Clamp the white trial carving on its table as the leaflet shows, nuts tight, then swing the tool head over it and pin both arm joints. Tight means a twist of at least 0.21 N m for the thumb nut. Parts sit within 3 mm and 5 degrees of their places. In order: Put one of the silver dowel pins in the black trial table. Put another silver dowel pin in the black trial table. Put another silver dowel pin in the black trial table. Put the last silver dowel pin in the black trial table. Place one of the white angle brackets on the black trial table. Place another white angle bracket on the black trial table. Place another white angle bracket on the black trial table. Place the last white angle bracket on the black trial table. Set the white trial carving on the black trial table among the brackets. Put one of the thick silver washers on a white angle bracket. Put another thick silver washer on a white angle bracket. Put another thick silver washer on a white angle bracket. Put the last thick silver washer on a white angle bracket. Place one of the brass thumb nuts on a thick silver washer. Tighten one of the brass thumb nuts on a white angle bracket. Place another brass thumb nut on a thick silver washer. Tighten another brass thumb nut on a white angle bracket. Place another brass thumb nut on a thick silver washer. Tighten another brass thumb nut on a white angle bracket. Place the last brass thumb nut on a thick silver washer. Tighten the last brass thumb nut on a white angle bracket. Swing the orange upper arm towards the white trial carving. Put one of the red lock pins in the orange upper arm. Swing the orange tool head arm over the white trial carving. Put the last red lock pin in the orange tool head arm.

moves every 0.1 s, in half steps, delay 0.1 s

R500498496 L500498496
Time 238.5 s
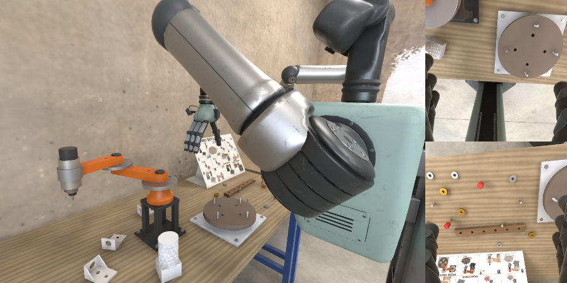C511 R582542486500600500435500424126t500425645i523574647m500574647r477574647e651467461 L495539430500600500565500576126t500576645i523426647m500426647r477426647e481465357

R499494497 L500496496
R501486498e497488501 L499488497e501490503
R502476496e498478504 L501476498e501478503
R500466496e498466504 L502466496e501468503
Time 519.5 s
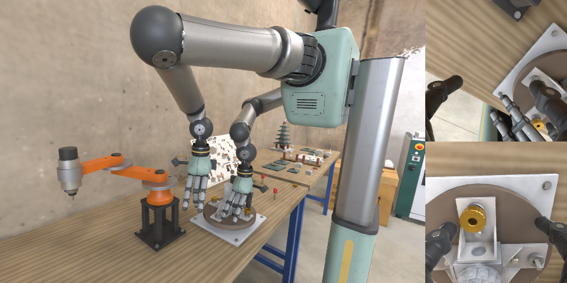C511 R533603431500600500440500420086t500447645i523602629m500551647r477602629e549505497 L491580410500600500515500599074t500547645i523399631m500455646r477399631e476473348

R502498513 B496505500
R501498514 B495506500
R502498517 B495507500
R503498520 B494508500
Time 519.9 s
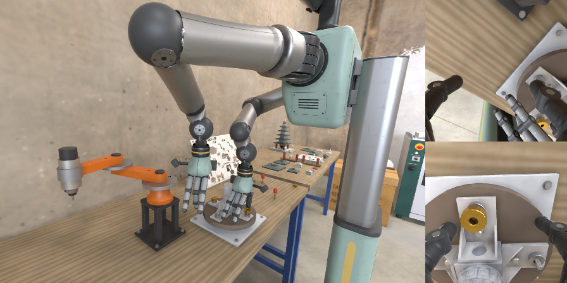C511 R533603431500600500440500420086t500447645i523602629m500551647r477602629e549505497 L491580406500600500515500599074t500547645i523399631m500455646r477399631e476473345

R503500524 B493509500
R502500526 B492509500
R503498527 B491510500
R504498530 B490511500
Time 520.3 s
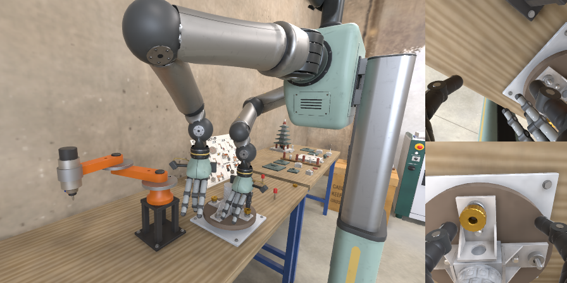C511 R533603431500600499440500420086t500447645i523602629m500551647r477602629e551504497 L491580401500600500515500599074t500547645i523399631m500455646r477399631e476473339

R501498530 B490512500
R500500532 B490512501
R502500533 B490513501
R502500533 B489513500
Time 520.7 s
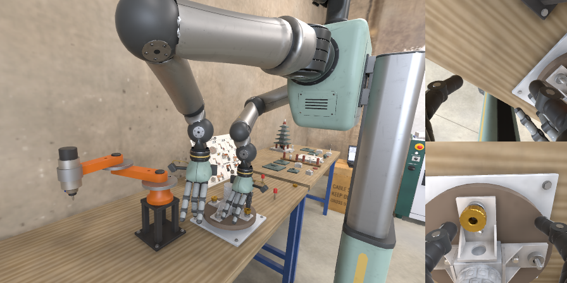C511 R533603431500600500440500420086t500447645i523602629m500551647r477602629e552504496 L491580395500600500515500599074t500547645i523399631m500455646r477399631e476473332

R502498533 B489513500
R503498531 B489512500
R502498533 B490512500
R502498533e505486521 B490512500
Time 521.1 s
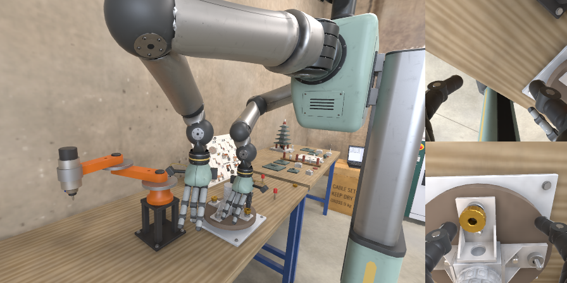C511 R533603431500600500440500420086t500447645i523602629m500551647r477602629e555503495 L492580387500600500515500599074t500547645i523399631m500455646r477399631e476473325

R501498530e506488522 B490512500
R501500528e507492520 B491511500
R503500527e508496518 B492510500
R503498527 B492510500
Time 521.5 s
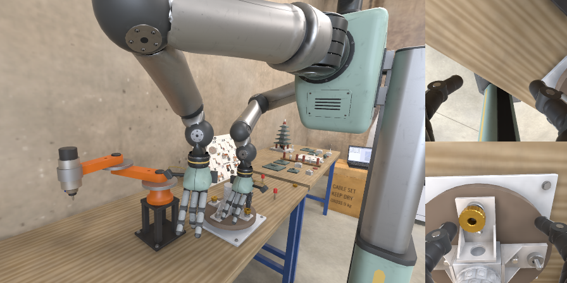C511 R533603431500600500440500420086t500447645i523602629m500551647r477602629e556500493 L491580381500600500515500599074t500547645i523399631m500455646r477399631e476473319

R503498524 B492509500
R501498519 B493508500
R502498517 B494507500
R504498514 B496506500
